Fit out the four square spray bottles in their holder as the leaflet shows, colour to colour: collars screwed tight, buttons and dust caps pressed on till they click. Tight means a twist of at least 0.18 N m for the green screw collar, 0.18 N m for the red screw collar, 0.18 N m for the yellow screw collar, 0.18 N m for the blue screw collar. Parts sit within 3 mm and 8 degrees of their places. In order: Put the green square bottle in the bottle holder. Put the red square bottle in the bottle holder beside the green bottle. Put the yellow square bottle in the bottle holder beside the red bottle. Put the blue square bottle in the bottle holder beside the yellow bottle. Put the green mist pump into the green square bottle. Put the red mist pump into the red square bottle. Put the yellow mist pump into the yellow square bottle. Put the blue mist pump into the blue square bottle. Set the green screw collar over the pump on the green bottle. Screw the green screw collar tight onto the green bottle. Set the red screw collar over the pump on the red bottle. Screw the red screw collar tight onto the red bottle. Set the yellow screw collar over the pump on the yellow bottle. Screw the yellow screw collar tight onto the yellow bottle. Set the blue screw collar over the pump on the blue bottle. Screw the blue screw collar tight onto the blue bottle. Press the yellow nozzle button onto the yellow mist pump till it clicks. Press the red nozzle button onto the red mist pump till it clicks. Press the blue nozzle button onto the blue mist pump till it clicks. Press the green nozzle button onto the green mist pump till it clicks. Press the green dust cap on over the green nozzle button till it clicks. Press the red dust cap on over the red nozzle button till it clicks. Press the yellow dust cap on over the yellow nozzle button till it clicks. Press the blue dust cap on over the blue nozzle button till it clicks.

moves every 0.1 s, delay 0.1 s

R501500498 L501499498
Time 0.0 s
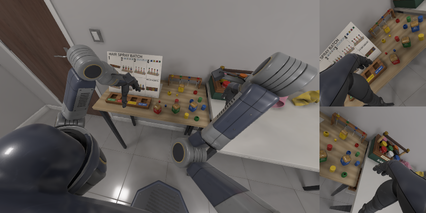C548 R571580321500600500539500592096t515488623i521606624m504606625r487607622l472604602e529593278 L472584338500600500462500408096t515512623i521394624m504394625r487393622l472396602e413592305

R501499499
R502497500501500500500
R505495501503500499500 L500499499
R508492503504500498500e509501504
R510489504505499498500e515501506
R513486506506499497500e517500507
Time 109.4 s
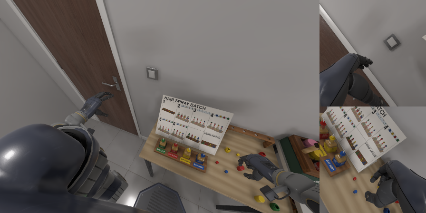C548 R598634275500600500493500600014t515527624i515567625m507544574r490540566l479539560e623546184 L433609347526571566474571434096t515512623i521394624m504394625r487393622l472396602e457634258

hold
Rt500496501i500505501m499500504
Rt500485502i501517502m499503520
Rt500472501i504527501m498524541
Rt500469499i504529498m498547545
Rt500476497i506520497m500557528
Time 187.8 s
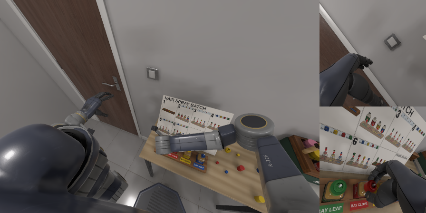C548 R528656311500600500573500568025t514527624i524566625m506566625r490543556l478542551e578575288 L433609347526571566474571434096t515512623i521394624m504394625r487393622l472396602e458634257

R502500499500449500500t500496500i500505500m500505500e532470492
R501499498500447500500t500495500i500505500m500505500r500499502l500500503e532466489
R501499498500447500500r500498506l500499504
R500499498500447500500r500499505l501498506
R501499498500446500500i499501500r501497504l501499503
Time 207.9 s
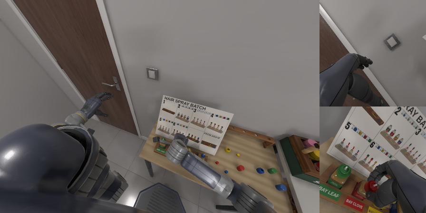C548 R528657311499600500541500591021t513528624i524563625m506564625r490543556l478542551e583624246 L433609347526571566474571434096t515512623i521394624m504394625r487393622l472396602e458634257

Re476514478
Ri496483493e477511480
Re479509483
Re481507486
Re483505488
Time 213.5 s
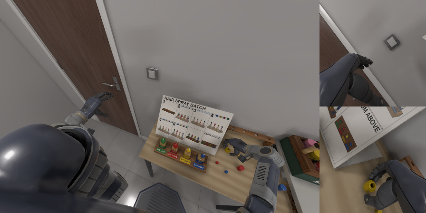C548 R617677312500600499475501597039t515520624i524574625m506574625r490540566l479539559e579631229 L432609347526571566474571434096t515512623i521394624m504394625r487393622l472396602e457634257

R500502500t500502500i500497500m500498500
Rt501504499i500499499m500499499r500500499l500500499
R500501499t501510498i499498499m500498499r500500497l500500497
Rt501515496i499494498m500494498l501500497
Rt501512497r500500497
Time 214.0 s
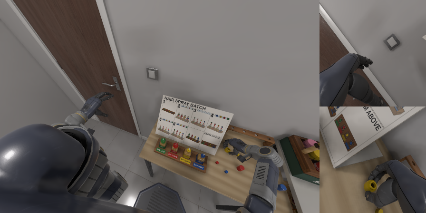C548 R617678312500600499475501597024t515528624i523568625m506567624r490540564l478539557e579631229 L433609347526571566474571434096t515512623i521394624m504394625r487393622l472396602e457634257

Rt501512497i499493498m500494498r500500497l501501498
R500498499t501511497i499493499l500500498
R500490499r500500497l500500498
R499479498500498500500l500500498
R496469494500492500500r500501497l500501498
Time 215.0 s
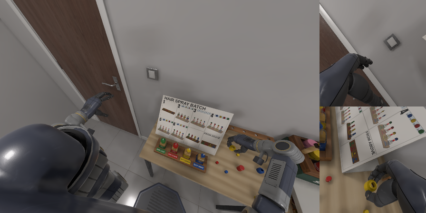C548 R613658307501600500450501586023t515529624i523567625m506567624r490541557l478541551e583629230 L432609347526571566474571434096t515512623i521394624m504394625r487393622l472396602e457634257

R476477489499481500500r499501499
R473480488500481501500
R472483486500481501500
R471485486499481501500
R468488488499481500500
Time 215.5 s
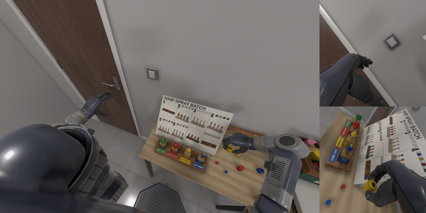C548 R600646301502600500422501563023t515529624i523567625m506567624r490542556l478542551e585628230 L433609347526571566474571434096t515512623i521394624m504394625r487393622l472396602e457634257

R466490491500481500500
R465492495500481501500e502499503
R466494498499481500500e509496503
R466496501499481500500e513494504
R465496503500482501500e515492506
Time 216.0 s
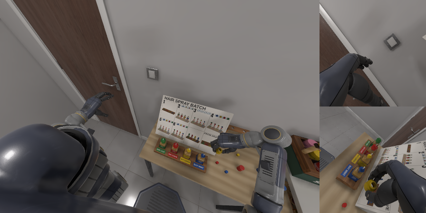C548 R581642298502600500405502531023t515529624i523567625m506567624r490542556l478542551e586628231 L433609347526571566474571434096t515512623i521394624m504394625r487393622l472396602e457634257

R465498504500482501500e517490508
R465501506500481500500e518488512
R465503507500481500500e518485517
R466503508500482501500e517483520
R466504508500484501500e512485522
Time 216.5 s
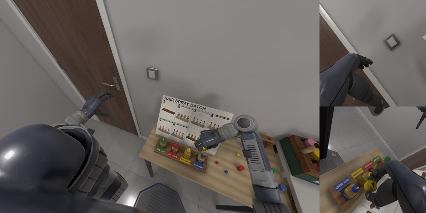C548 R562642302502600500400502495023t515529624i523567625m506567624r490542556l478542551e595622237 L433609347526571566474571434096t515512623i521394624m504394625r487393622l472396602e457634257

R467506506500487501500e502490521
R473508503500492501500
R482511501501496500500
R491514499
R498515498
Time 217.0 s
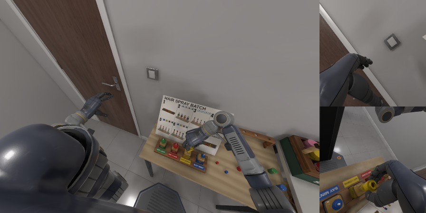C548 R548647304502600500403502478023t515529624i523567625m506567624r490542556l478542551e596618246 L433609347526571566474571434096t515512623i521394624m504394625r487393622l472396602e458634257

R501509498500500501500
R501503499
hold
hold
hold
R501502499
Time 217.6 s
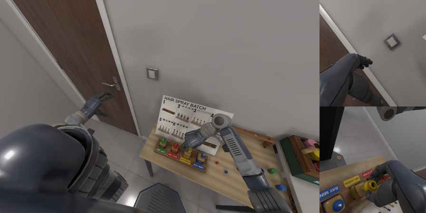C548 R547651304501600500403501478023t515529624i523567625m506567624r490542556l478542551e595619245 L433609347526571566474571434096t515512623i521394624m504394625r487393622l472396602e458634257

R501505499
R500506499
R500505499
R499505498
R499505498
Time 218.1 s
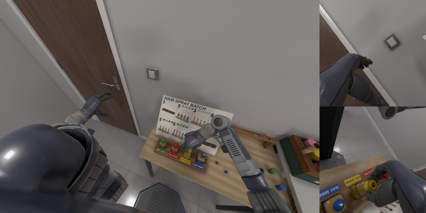C548 R548653304501600500402501478023t515529624i523567625m506567624r490542556l478542551e594620244 L433609347526571566474571434096t515512623i521394624m504394625r487393622l472396602e458634257

R500499499
hold
hold
hold
hold
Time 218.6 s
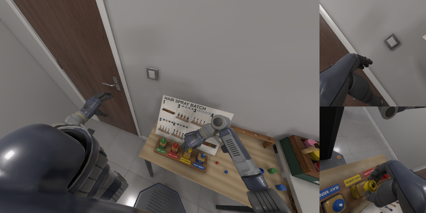C548 R547653304501600500402501478023t515528624i523566625m506566624r490542556l478542551e594620244 L433609347526571566474571434096t515512623i521394624m504394625r487393622l472396602e458634257

Rt500512497m500495499r500501500
R500500498
R500498497500500499500
R500497497499500498500
R500497498499500498500
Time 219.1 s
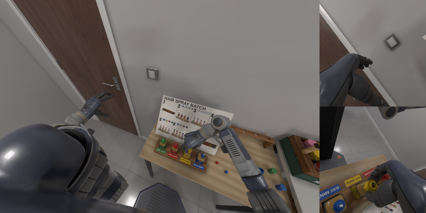C548 R547653304502600500403502478023t514529624i523566625m506567625r490543556l478542551e594620244 L433609347526571566474571434096t515512623i521394624m504394625r487393622l472396602e458634257

hold
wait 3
R500500499
R500502499
R500504499t503512497
R500506498
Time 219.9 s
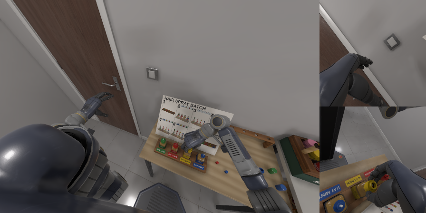C548 R547653304504600499403503478023t514529624i523566625m506567625r490543556l478542551e594619245 L433609347526571566474571434096t515512623i521394624m504394625r487393622l472396602e458634257

R500506498
R500504498
hold
R500499499
hold
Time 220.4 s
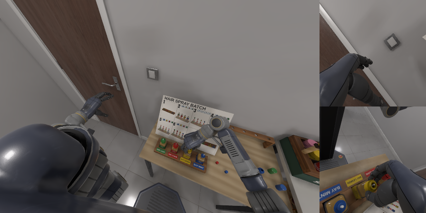C548 R547655304504600499403503478023t515529624i523566625m506566624r490543556l478542551e594620244 L433609347526571566474571434096t515512623i521394624m504394625r487393622l472396602e458634257

hold
hold
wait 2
R500500498500520500500t501514496i499493498m500494498
R500500498500541500500t501518494i499491497m500492497
R500500498500548500500t502519494
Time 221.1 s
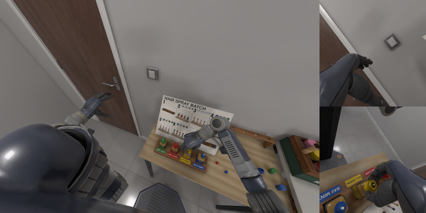C548 R547655303504600498401503489023t515529624i523566625m506566624r490543556l478542551e593622241 L433609347526571566474571434096t515512623i521394624m504394625r487393622l472396602e458634257

R500499499500545499500t503519494i499490497m500491497
R500499500501528499500
R500499500501510500500
hold
hold
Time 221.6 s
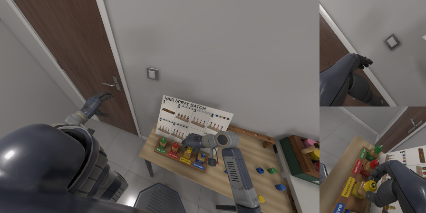C548 R547655304502600497413503549022t513529624i524565625m506566624r490543556l478542551e581631225 L433609347526571566474571434096t515512623i521394624m504394625r487393622l472396602e458634258

Rt505519494
Re505498501
Re516495501
Re527490501
R500499499e533485502
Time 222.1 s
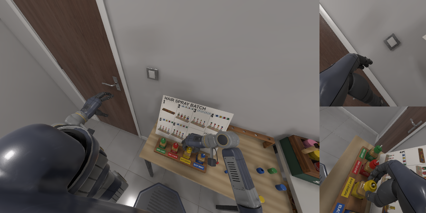C548 R547655304502600497413503549022t515529624i524566625m506566624r490543556l478542551e583630225 L433609347526571566474571434096t515512623i521394624m504394625r487393622l472396602e458634257

Re536481504
Re538478505
Re538474507
Re536470509
Re534467511
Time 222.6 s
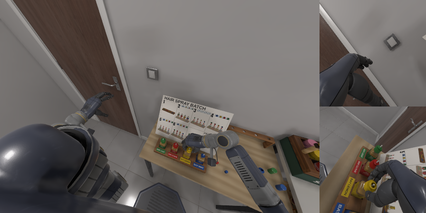C548 R547655304502600497413504549022t515529624i524566625m506566624r490543556l478542551e603619228 L433609347526571566474571434096t515512623i521394624m504394625r487393622l472396602e457634257

Re531465514
Re528462516
Re525459518
R500500499500500500500e521458519
Re516458521
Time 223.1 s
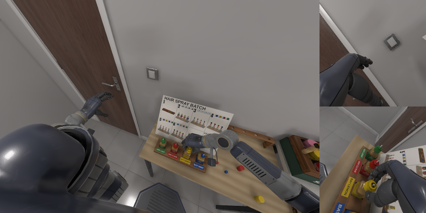C548 R547655303502600497413504549022t515529624i524566625m506566624r490543556l478542551e619599236 L432609347526571566474571434096t515512623i521394624m504394625r487393622l472396602e457634257

Re512457522
Re508457522
Re503457523
R499499498e499458523
Re495460523
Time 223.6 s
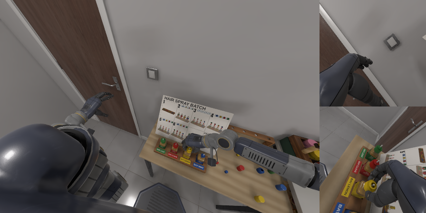C548 R547655303502600497413504549022t515529624i524566625m506566624r490543556l478542551e625575248 L432609347526571566474571434096t515512623i521394624m504394625r487393622l472396602e457634257

Re492463522
R500500499e490470519 Le500500500
Re494485510
hold
hold
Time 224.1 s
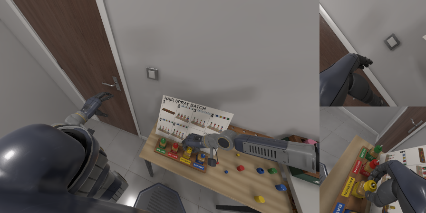C548 R547654303502600497413504549022t515529624i524565625m506566624r490543556l478542551e621557258 L432609347526571566474571434096t515512623i521394624m504394625r487393622l472396602e457634257

hold
hold
R500500499500504500500t502511498i499495499m500495499
R500500499500506500500t500501500i500499500m500499500e497494504
R500500499500495500500t500499500i500501500m500501500e506520490
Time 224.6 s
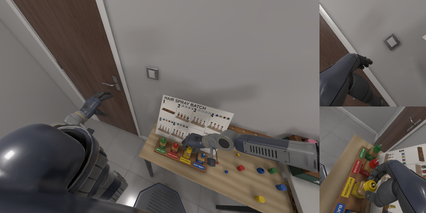C548 R547654303502600497415503552023t515528624i524566625m506566625r490543556l478542551e621556259 L432609347526571566474571434096t515512623i521394624m504394625r487393622l472396602e457634257

R500500499500481500500t500498500i500503500m500503500e510543481
R500500499500474500500t500497500i500504500m500504500
R500500499500467500500t500495500i500505500m500506500r500499502l500499501
R499499500500459500500t500495500m500504500r500497503l500499504
R498499500500455500500i499502500r500498506l500499503e481514525
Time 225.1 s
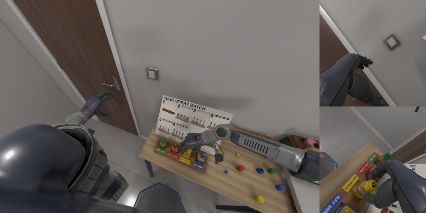C548 R547655304503600498401504510033t515523624i525571625m506572625r490542557l478541551e622572255 L432609347526571566474571434096t515512623i521394624m504394625r487393622l472396602e457634257

R499499499500454500500i499501500r500499505l501499505
R500499499500454500500r500499504e473501534
R500499499500455500500r500499503l500500503
R500499499500469500500r500500502l500500502
Rr500500502
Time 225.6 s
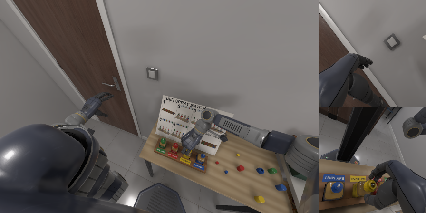C548 R547654304503600501426503433037t515521624i524573625m506573625r490540564l478540558e610576269 L432609347526571566474571434096t515512623i521394624m504394625r487393622l472396602e458634257

hold
Rr500500501l501500501
hold
hold
R500499499500502500500t500507500i500495500m500495500
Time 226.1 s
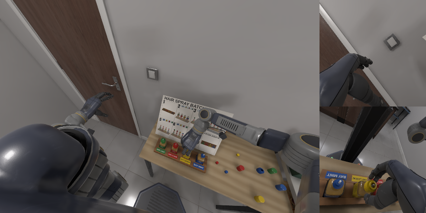C548 R547655304503600501429503430037t515521624i524573625m506573625r490540566l479540559e608576271 L432609347526571566474571434096t515512623i521394624m504394625r487393622l472396602e457634257

R500499499500503500500t500512500i500489500m500489500
R499500498500504500500i500489500m500489500
R500500498501505500500t500503499i500499500m500500499e503497498
R500500499501507500500t501511496i499498498m500499498r500501498l500500498
R500500499500511500500t503520493i498494497m500495497r500500497
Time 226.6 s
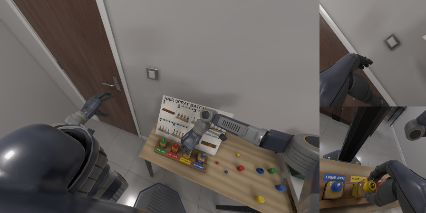C548 R547655304504600501424503435025t514527625i524567626m506567625r490540566l479540559e609575270 L432609347526571566474571434096t515512623i521394624m504394625r487393622l472396602e458634257

R500500499500528500500i499492497m499492497r500500497l500500497
R500500498500545500500t503518494i499489497m499491497r500500497e526499470
R500500498500552500500r500500497l501501498
R500500498500551500500r500500497l501501498e523488470
R500499499501542500500r500500497l500501498
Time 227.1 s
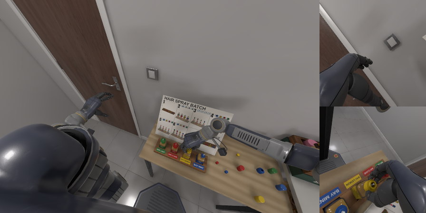C548 R547655304504600498400504499022t515529623i524567625m506566624r490540561l479540555e619574259 L432609347526571566474571434096t515512623i521394624m504394625r487393622l472396602e457634257

R500499499501532500500e507477494
R500500500500527500500t503515496i498492498m500493498r500501497l500500498e500468506
R500500500500526500500t502512497i498493499m500495499l500501498
R499500499500522500500l500501498e490466517
R499499498500518501500r500501499e495485507
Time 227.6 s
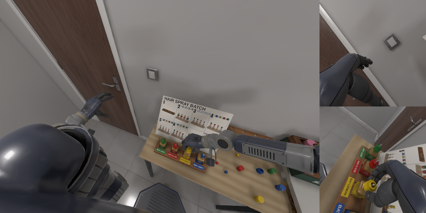C548 R547655304503600497416504554023t515529624i523567625m506566624r490541557l478541552e622560257 L433610347526571566474571434096t515512623i521394624m504394625r487393622l472396602e458634257

R499500498500517501500t502515496i499492498m500494498e507515490
R499500498500517500500t503518495m500493498r500502499e514538476
R500500499500517500500t504520494i499491497m500492497
R500500500500517500500
R499501499500524499500i499490497
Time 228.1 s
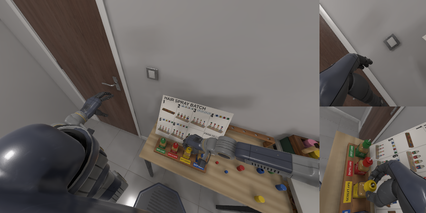C548 R546654303500600496437503577022t514529624i523567625m506566624r490543556l478542551e624567251 L432609347526571566474571434096t515512623i521394624m504394625r487393622l472396602e457634257

R499501499500538499500
R500500500500549500500e478572479
R501500500500553500500
R500500500500554499500e457557506
R499500499500554499500
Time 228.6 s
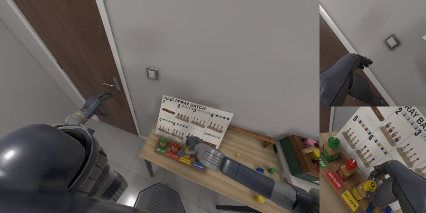C548 R547654304497600497512504599022t514529624i524566625m506565624r490543556l478542551e617600240 L432609347526571566474571434096t515512623i521394624m504394625r487393622l472396602e457634258

R498500499500554499500
R499500498499554499500
R500501496499543499500
R500501496499522499500
Rt504516495i498491497m500494498
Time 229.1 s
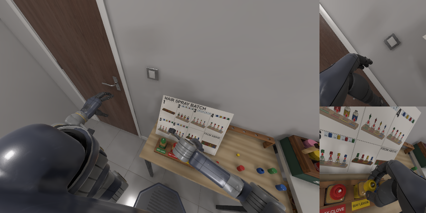C548 R547655303496600500585503553022t514529624i524567625m506565624r490543556l478542551e590621246 L433609347526571566474571434096t515512623i521394624m504394625r487393622l472396602e458634257

Rt504512497i498493498m500496499
hold
R500500498500500500500
hold
R499500499e507492509
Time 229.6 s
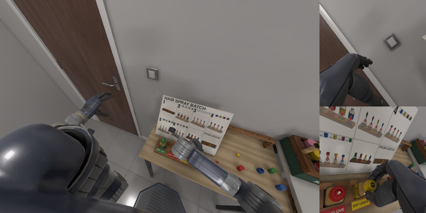C548 R546655303496600500586503552023t516529624i523567625m506566624r490543556l478542551e588621247 L433609347526571566474571434096t515512623i521394624m504394625r487393622l472396602e458634257

Re515482519
Re516478522
Re515477521
Re513476521
Re511475521
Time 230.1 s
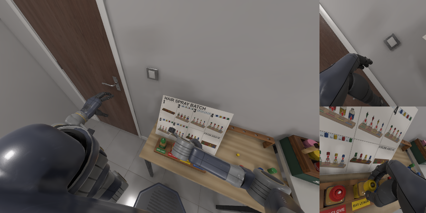C548 R546655303497600500586503552023t516529624i523567625m506566624r490543556l478542551e594613256 L433609347526571566474571434096t515512623i521394624m504394625r487393622l472396602e458634257

Rt502515496i499491498m500495498e508479517
hold
hold
Rt501512497i499492498m500496499
R500500499500504500500t501506498i500496499m500498499
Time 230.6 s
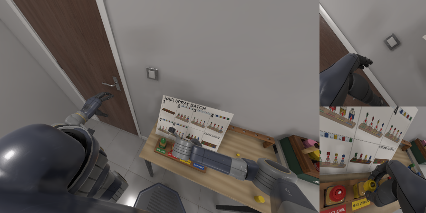C548 R546655303496600500586503552022t515529624i523567625m506565624r490543556l478542551e598605262 L433609347526571566474571434096t515512623i521394624m504394625r487393622l472396602e458634257

R501500499t500499500i500501500m500501500
R501500499500488500500t500499500i500502500m500501500
R501500500500468500500t501498500i499503500m500503500e527479494
R501499500500456500500t500497500i500504500m500504500
R501499499500451500500t500494500i500504500m500506500r500499502l500499502e541460487
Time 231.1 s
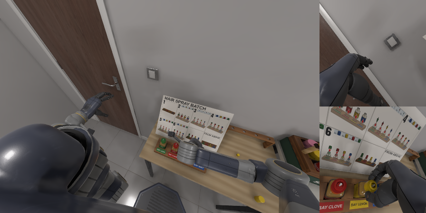C548 R547655304497600499568503573028t515526624i523570625m506568624r490543556l478542551e603601261 L433609347526571566474571434096t515512623i521394624m504394625r487393622l472396602e458634257

R501499498500449501500t500494500i500502500r500499504l501498503
R501500498500448501500t500496500m501502501r500497505l501498506e535448484
R500500498500448501500r500499506l500500504
R499499499500449500500l500500503e515436502
R500499499500452501500r499501503l500500502
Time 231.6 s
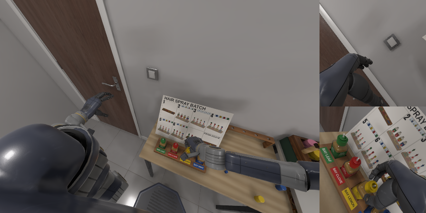C548 R547655303500600496477504597038t515520624i523573625m507573625r490540563l478540557e621576255 L432609347526571566474571434096t515512623i521394624m504394625r487393622l472396602e457634257

R500499500500456501500r500500502
R500498502500466501500
R500498502500480501500r500499501l500499501
R499498501500488501500
R499499499501490500500r500500501
